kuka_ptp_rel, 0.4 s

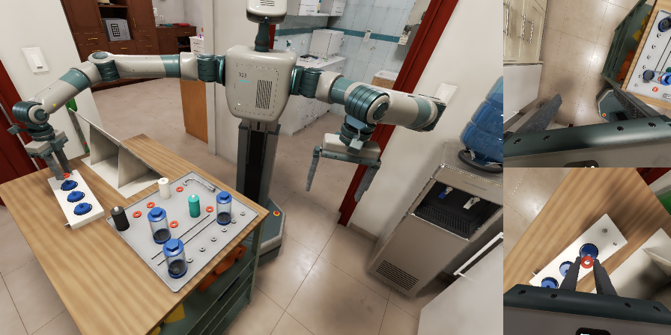R joints 91 68 -107 69 -84 75 -100, 590 -656 102, 0 1 -100, -98 -18 0, 31. L joints 95 55 -80 103 -84 103 -131, 587 345 298, 0 0 -100, 0 -100 0, 128. Torso joints 755. Base. Camera 1125 201 727, -79 -15 -60, -24 97 8

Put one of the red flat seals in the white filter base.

R: PTP_REL {A1 -1.38, A2 -0.11, A3 0.11, A4 -0.88, A5 0.27, A6 -1.36, A7 -0.44}
R: GRIP(22.9)
L: PTP_REL {A1 0.01, A2 0.02, A3 0.01, A4 0.05, A5 0.01, A6 0.00, A7 0.04}
